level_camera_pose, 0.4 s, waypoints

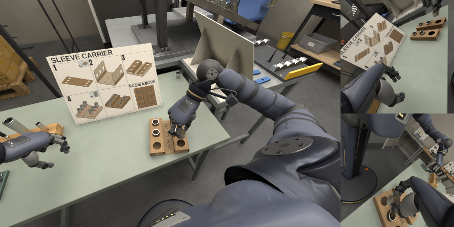R 44 427 269, 0 100 1, -75 0 -66, 22, tips 16 29 124, 23 66 125, 7 67 125, -10 43 55, -22 42 51. L -362 423 169, 0 100 0, -37 0 -93, 36, tips 15 -21 124, 24 -72 125, 6 -72 125, -10 -40 66, -21 -39 60. Base. Camera 534, 0 77 64, 100 0 0
R511607317500600501425500434022t500500500i500500500m500500500r500500500l500500500 L410606292500600500463500407036t500500500i500500500m500500500r500500500l500500500 B500500500

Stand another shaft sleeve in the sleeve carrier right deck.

R511612315500600500434500425007t501516495i499492497m500492497r500499500 Lt500500499l499500500
